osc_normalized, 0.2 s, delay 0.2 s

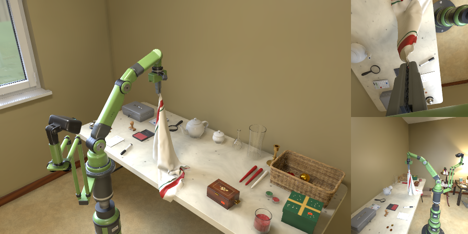R 324 310 486, 1 1 -100, -70 -72 -2, 2. Camera 363 -1301 1153, 3 89 -45, 100 -4 0

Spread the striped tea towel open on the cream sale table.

[-0.014, 0.032, -0.011, -0.007, -0.001, 0.221, 0.92]
